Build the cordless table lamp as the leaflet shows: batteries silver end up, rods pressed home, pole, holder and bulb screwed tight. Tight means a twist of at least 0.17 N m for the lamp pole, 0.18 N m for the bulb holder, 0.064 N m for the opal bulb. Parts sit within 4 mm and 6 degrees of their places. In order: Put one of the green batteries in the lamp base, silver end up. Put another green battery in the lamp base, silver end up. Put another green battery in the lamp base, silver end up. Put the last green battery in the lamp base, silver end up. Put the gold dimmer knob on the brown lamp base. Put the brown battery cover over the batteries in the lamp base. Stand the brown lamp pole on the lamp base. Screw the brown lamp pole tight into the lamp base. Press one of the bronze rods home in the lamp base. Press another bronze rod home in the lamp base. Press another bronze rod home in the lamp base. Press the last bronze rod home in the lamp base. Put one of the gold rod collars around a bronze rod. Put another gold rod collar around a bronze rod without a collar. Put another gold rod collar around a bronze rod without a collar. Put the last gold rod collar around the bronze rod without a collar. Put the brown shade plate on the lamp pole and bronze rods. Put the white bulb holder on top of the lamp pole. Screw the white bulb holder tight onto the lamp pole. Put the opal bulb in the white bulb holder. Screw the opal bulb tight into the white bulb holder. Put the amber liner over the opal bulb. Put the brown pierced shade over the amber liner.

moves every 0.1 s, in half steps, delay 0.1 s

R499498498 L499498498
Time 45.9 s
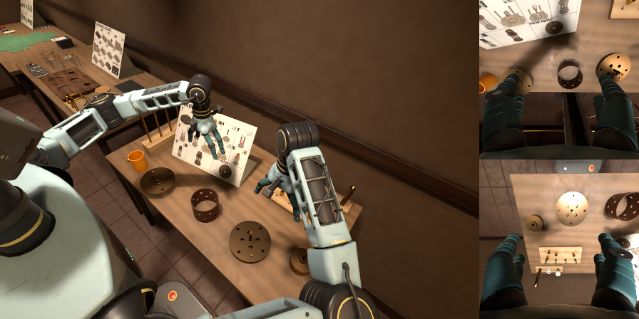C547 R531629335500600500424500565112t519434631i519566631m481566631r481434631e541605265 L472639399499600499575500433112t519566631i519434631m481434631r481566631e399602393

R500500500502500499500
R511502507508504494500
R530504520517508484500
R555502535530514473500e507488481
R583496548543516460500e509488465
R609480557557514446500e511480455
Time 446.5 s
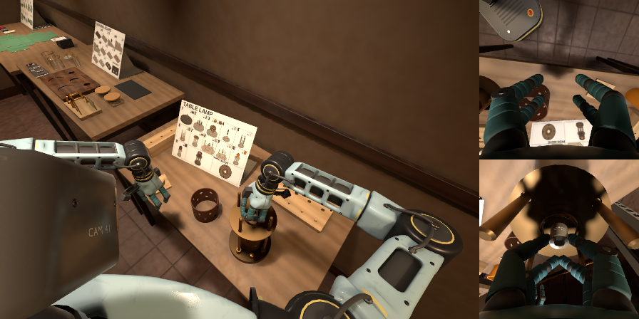C547 R511656339471596499504500400020t518482631i519519631m481506627r481494627e583597290 L431668356499600502418498557045t519531631i519470631m481469631r481531631e375579315

R507498512501646502500
R510498511502646500500
R512500509502646500500e491506512
R515500506500642500500e483506525
R514500503502624500500
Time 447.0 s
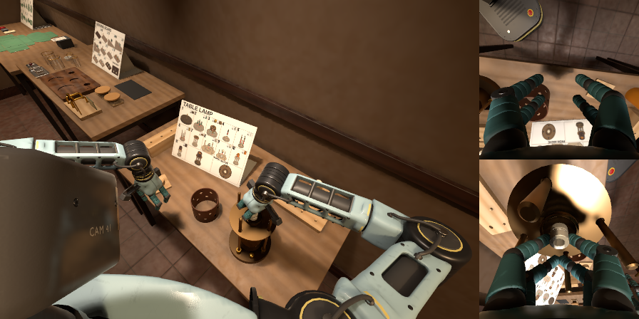C547 R513656344485596525413500450020t518482631i519519631m481506627r481494627e585598286 L431668356499600502418498557045t519531631i519470631m481469631r481531631e375579315

R513500499502600500500
R509498498502562500500
R505498497500530500500
hold
hold
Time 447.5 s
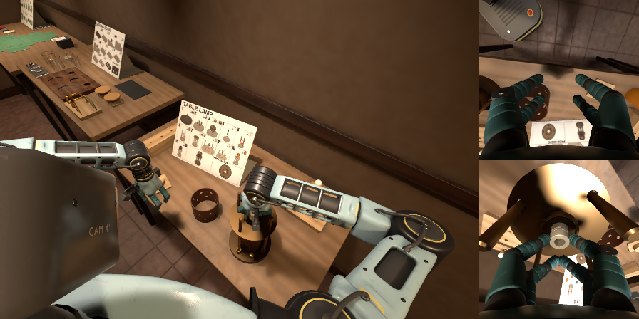C547 R515656345501596530400500504020t518483631i519519631m481506627r481494627e582599291 L431668356499600502418498557045t519531631i519470631m481469631r481531631e375579315

hold
Rt500510497i499484494m500494497r500506497
R501496496t500503499i500495498m500498499r500502499
R500486498500496500500t500499500i500501500m500501500r500499500
R500476498500488500500t500497500i500503500m500503500r500497500
R497474497500468500500t500497500m500503500r500497500
R493480496500442498500
R489488493500408498500t500501500m500503501r500497501
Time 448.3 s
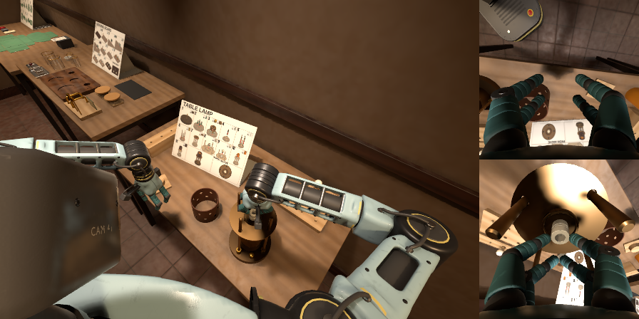C547 R515653345498596529400500493027t518479631i519522631m481509628r481491628e583597289 L432668356499600502418498557045t519531631i519470631m481469631r481531631e375579315

R485494492500382500500t500501500i500498500m500508502r500492502
R486496488500366500500t500500501m500509502r500491502
R487498486500360502500t500499500m500508502r500492502e506490491
R490496483500360500500t500499500m500506502r500495502e499490504
R492496483502358500500r500497501
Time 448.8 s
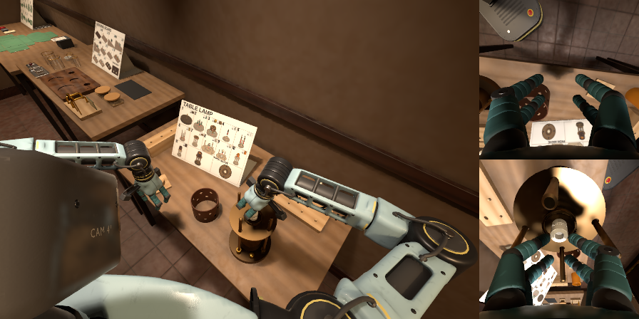C547 R512652342478596519435500424025t518479631i519521631m481517630r481483630e586596286 L432668356499600502418498557045t519531631i519470631m481469631r481531631e375579315

R496496484502358500500r500498501
R498498483500358502500
R503498482500358500500
R506500483500358500500
R510500484500358500500
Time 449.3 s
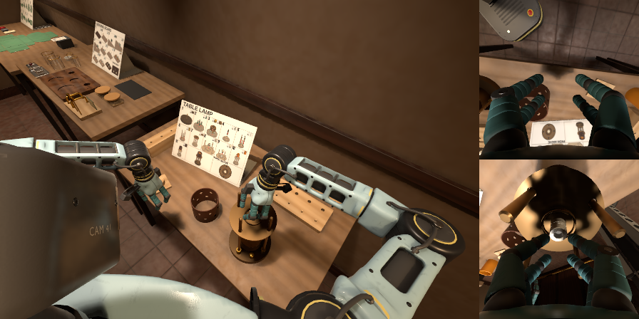C547 R512652337474596487543500410026t518479631i519521631m481521631r481479631e581596293 L432668356499600503418497557045t519531631i519470631m481469631r481531631e375579315

R512500486500358500500e458498549
R513498489500358500500
R514498493500358500500
R515498498500358500500
R515498500500358498500
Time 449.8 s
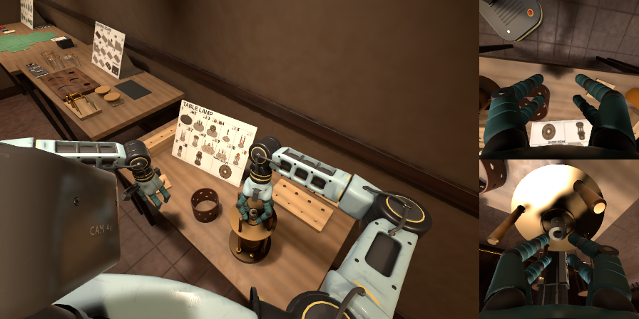C547 R516652335495596471599500483026t518479631i519521631m481521631r481479631e575596300 L432668356499600502418497557045t519531631i519470631m481469631r481531631e375579315

R514498503500358498500
R513498507500358498500
R512498511500360500500e489486512
R507498512500360500500e497482505
R505498514500358500500e504482499
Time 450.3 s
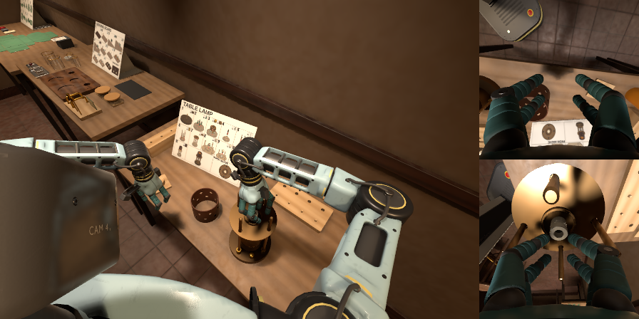C547 R520652338523596482563500578026t518479631i519521631m481521631r481479631e570595305 L431668356499600502418498557045t519531631i519470631m481469631r481531631e375579315

R503500513500362500500e512484493
R501504511500378500500
R498510508500400500500
R499518504500430500500
R498524501500458500500
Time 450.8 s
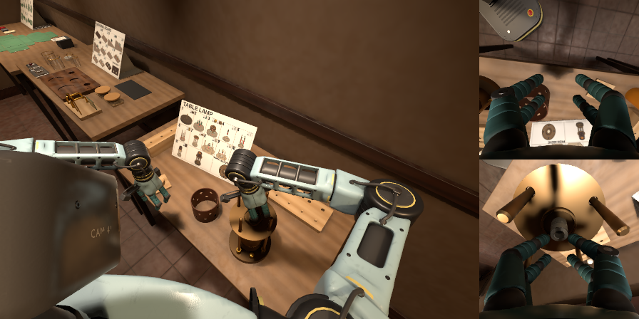C547 R520652342528596508473500596026t518479631i519521631m481521631r481479631e573592303 L431668356499600502418498557045t519531631i519470631m481469631r481531631e375580315

R499520498i500501500
R499512498
R500504498500498500500
Ri500499500r500499500
R501500496
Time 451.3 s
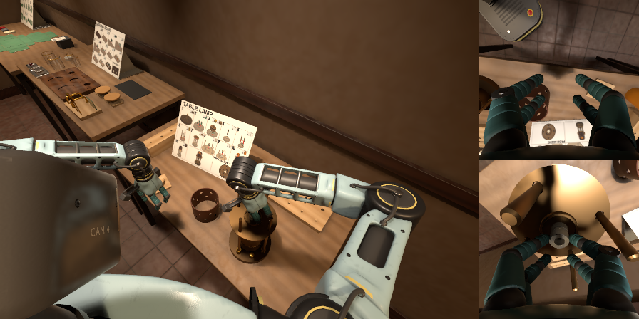C547 R520656343526596513455500589027t518479631i519522631m481521631r481480631e574593302 L431668356499600502418498557045t519531631i519470631m481469631r481531631e375580315

hold
Rt500505500i500495500m500495500r500505500
hold
R500500498502504500500t500502500i500500499m500495500r500505500
R500502498500506500500i500497499m500499499r500501499
R500502498500520500500t500508497i500485495m500489496r500511496
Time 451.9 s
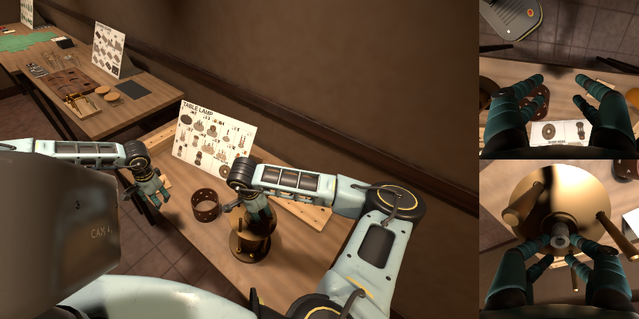C547 R520656342526596513457500590025t518481631i519522631m481516631r481484631e573593302 L431668356499600503418498557045t519531631i519470631m481469631r481531631e375580315

R501500494500542500500t500516494i500474490m500479490r500521490
R502500490500574500500t500521491i500468485m500474486r500527486
R502500484500606500500m500482489r500519489
R501498482500628500500t500521491m500482490
R497498481500640500500
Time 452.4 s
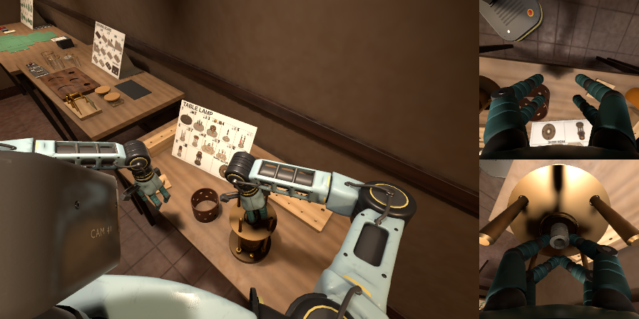C547 R520656340529596499502500600020t518483631i519519631m481506627r481495627e571594304 L431668356499600502418498557045t519531631i519470631m481469631r481531631e375580315

R492498482500642500500i500469485
R488498482500644500500
R487498484500642500500e509510490
R485498488500642500500e517506484
R484500492500642500500e522504479
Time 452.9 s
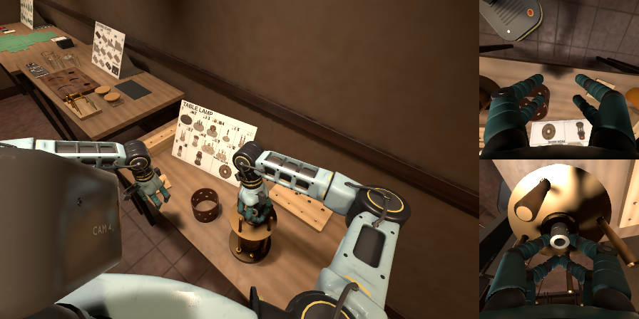C547 R518656336511596473593500537020t518483631i519519631m481505627r481495627e571598303 L431668356499600502418498557045t519531631i519470631m481469631r481531631e375579315

R483500496500644500500
R484500500500644500500
R483500504500644500500
R486500507500642502500
R487500509501642502500
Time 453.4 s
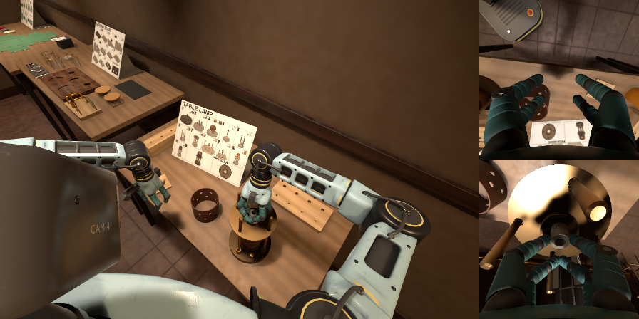C547 R513656336484596476584500445020t518483631i519519631m481505627r481495627e577599298 L432668356499600502418498557045t519531631i519470631m481469631r481531631e375579315

R492500508501626502500
R494498507500596500500
R497498503500570502500
R498498501500554500500
R498498501502550500500
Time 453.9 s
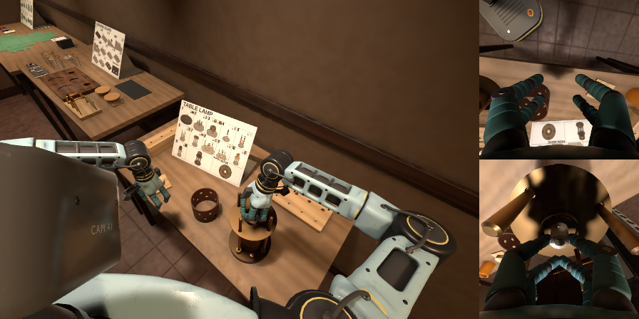C547 R511656339471596495517500402020t518483631i519519631m481505627r481495627e583599289 L432668356499600502418498557045t519531631i519470631m481469631r481531631e375579315

R500500502502548500500
R500500500502542500500
R499498496500494500500
hold
hold
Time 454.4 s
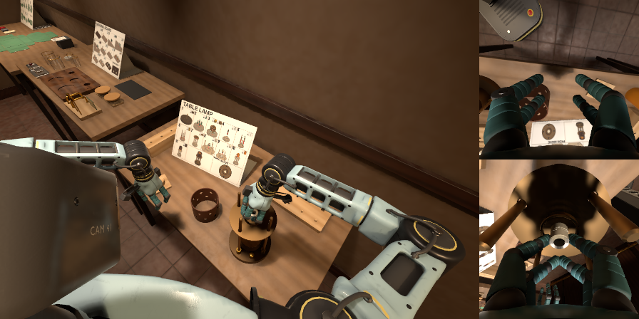C547 R511656340471596500500500400020t518483631i519519631m481505627r481495627e584599288 L432668356499600502418498557045t519531631i519470631m481469631r481531631e375579315

hold
hold
R499498498500508500500
R498498500500516500500
R500498500500524500500
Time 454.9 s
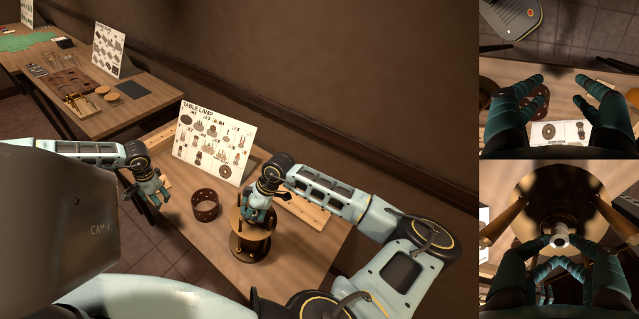C547 R511656340471596499503500400020t518483631i519519631m481505627r481495627e584599288 L432668356499600502418498557045t519531631i519470631m481469631r481531631e375579315

R500498500500524500500
R498498500500518500500
hold
R499498498
hold
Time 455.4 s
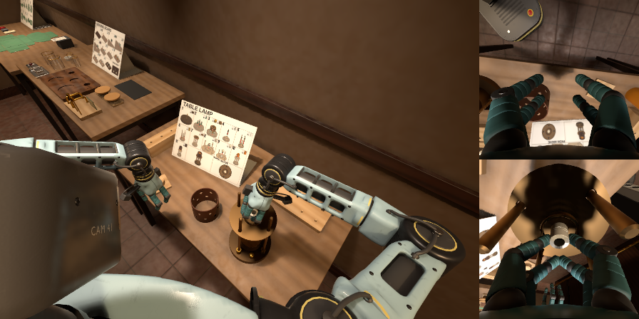C547 R511656340471596503491500400020t518483631i519519631m481505627r481495627e584599288 L432668356499600502418498557045t519531631i519470631m481469631r481531631e375579315

hold
hold
R498498500500516498500
R498498500500528500500
R498498500502526500500
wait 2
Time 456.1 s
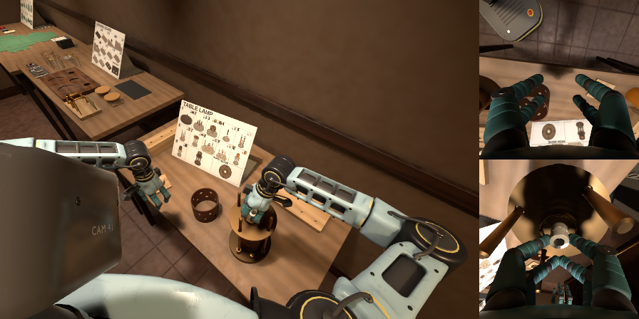C547 R511656341471596506480500402020t517482631i519519631m481505627r481495627e585599287 L432668356499600502418498557045t519531631i519470631m481469631r481531631e375579315

Ri499469485
Ri499469485
Ri499469485
Rt501511496i499484494m500491495r500509495
Rt500499500i500500499m500501500r500501500
R499498498t500498500i500502500m500502500r500498500
Rt500497500i500503500m500503500r500497500
Rr500497500
Ri500502500
